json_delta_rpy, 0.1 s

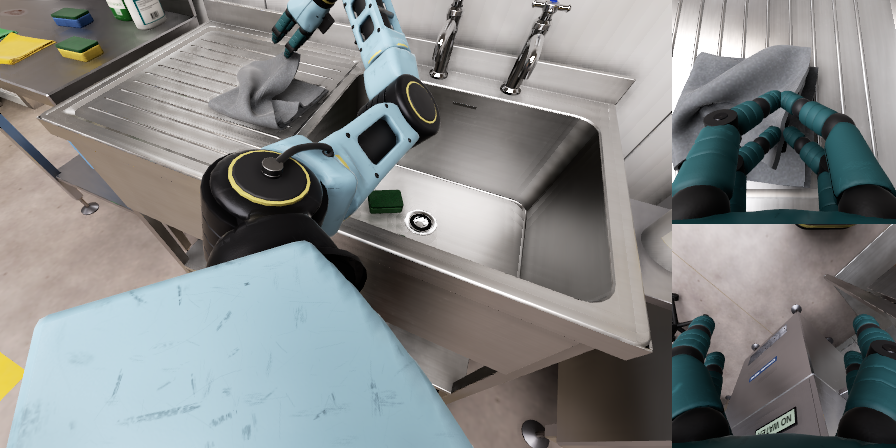R 418 -242 1033, 0 0 -100, 0 100 0, 112, tips 19 -66 131, 19 66 131, -19 66 131, -19 -66 131. L 216 775 1009, -47 48 -74, 71 70 0, 0, tips 18 2 132, 19 -8 132, -19 -9 132, -19 6 133. Camera 78 70 1301, 20 56 -80, 94 -34 0

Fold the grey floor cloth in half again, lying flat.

{"left": {"position": {"x": 0.7, "y": 0.3, "z": 0.2}}}
